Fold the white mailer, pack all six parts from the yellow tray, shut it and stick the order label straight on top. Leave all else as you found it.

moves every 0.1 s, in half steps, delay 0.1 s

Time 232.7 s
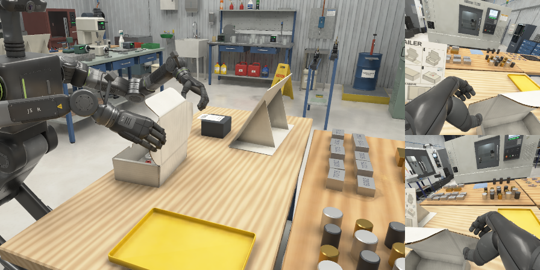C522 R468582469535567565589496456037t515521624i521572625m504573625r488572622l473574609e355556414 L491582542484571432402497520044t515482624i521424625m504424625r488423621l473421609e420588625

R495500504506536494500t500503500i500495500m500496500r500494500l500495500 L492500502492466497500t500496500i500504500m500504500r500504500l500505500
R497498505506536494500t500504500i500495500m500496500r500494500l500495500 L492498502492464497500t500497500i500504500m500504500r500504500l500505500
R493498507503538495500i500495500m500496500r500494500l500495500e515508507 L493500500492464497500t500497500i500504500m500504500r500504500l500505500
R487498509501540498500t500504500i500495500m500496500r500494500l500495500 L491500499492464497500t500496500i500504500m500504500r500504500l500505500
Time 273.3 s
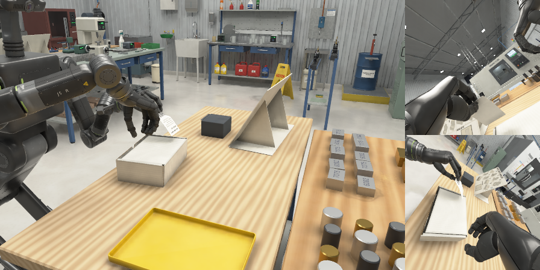C522 R451584475498600502563499577022t515528625i521566625m504565625r487566622l472568609e372555425 L457587529583552479450586511000t515459624i521448625m504447625r488451621l472451609e375636597

L469494400500496500500e559476455
L470498398500496500500e566470452
L482508413500496500500e553472458
L496520431e528484463
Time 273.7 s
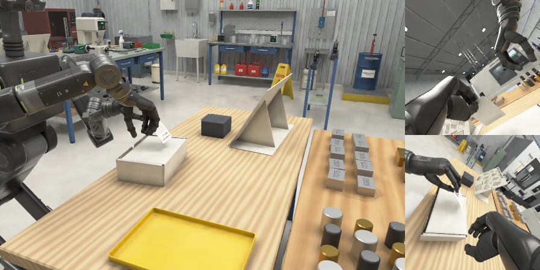C522 R451584475498600502563499577022t515528625i521566625m504565625r487566622l472568609e372555425 L453587509584551481450586510000t515459624i521448625m504447625r488451621l472451609e387631588

L505522458
L505514482
hold
hold
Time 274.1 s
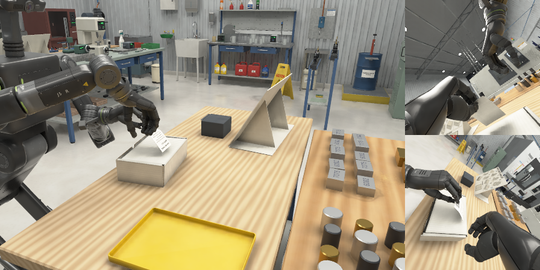C522 R451584475498600502563499577022t515528625i521566625m504565625r487566622l472568609e372555425 L454590504584551482449586510000t515459624i521448625m504447625r488451621l472451609e387630584

Lt500490496i499508497m500505498
hold
hold
L500498504
L500498507
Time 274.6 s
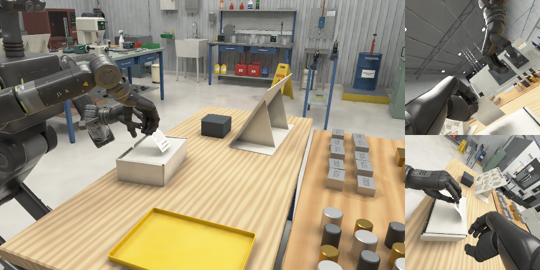C522 R451584475498600502563499577022t515528625i521566625m504565625r487566622l472568609e372555425 L454590504584552481449586510000t515459624i521448625m504448625r488451621l472451609e387630585

hold
hold
hold
R508508524500494500500 L497510501503496499500
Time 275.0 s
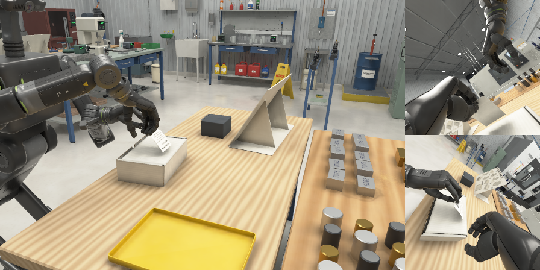C522 R451584475498600502563499577022t515528625i521566625m504565625r487566622l472568609e372555425 L454590504584552481449586510000t515459624i521449625m504448625r488451621l472451609e387630585

R516518546500490500500e530500524 L496522500506494499500
R523526562499486502500 L493530500
R524524560498488499500 L491528504501498498500
R523524562498488499500 L485528505
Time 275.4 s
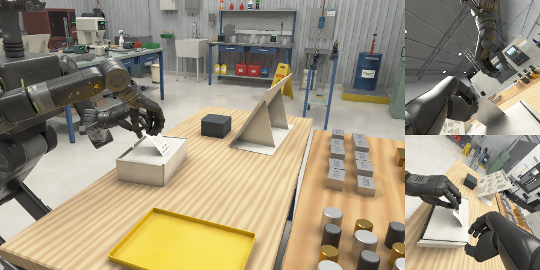C522 R454589484497600502557500582022t515528625i521566625m504565625r487566622l472568609e378556430 L453595504584551485450586511000t515459624i521449625m504448625r488451621l472451609e385631585

R520522558500488500500 L482528505
R521522556500486500500 L482524505
R521526556501486498500 L484520506
R520532555499488497500 L487516506
